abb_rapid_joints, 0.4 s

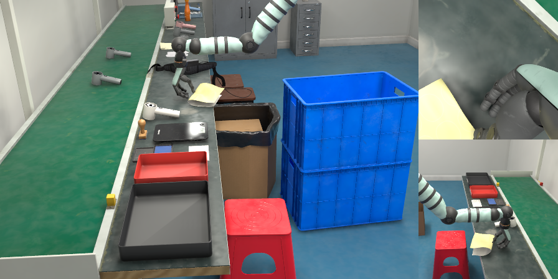R joints 0 32 66 -2 -98 2, 522 15 35, -60 -1 -80, 80 0 -60, 25, tips 15 27 124, 22 67 126, 5 67 125, -12 65 121, -32 65 109. Torso joints 267. Base. Camera 463 2209 792, -1 -91 -42, -100 3 -4
MoveAbsJ [0.1,31.8,65.9,-2.0,-97.8,1.5], vmax, fine, tool0;
g_MoveTo 24.9;
Set_thumb [15.2,26.9,124.2];
Set_index [22.2,66.9,125.6];
Set_middle [5.0,66.7,125.4];
Set_ring [-12.4,64.9,121.4];
Set_little [-31.8,64.9,109.5];
Set_torso [267.0];
Set_base [0.0,0.0,0.0];

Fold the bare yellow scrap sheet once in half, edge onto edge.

MoveAbsJ [0.0,26.0,79.8,-0.3,-95.2,-0.1], vmax, fine, tool0;
g_MoveTo 26.1;
Set_thumb [15.4,26.7,124.2];
Set_index [22.0,67.7,125.6];
Set_middle [5.0,66.6,125.3];
Set_ring [-12.7,66.8,121.6];
Set_little [-32.6,67.9,109.8];
Set_base [0.0,-0.2,0.0];
